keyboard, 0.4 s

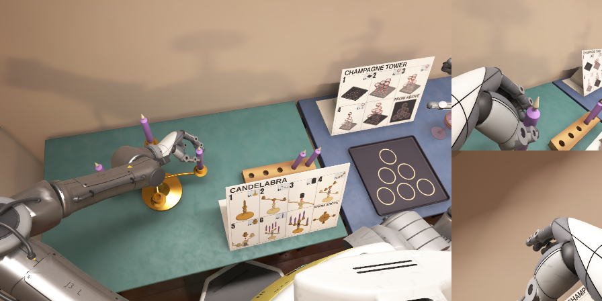R 596 565 495, -86 11 49, 44 -30 85, 104, tips 9 -10 133, 25 112 135, 7 113 135, -11 113 131. L -28 839 411, 72 70 -5, -9 2 -100, 14, tips 16 -34 134, 26 -64 135, 7 -65 135, -11 -46 60. Base. Camera 1123, 6 89 45, 100 -7 0

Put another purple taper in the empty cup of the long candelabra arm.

L> z3 thumb 0 13 3 index 1 -7 2 middle 0 -7 2
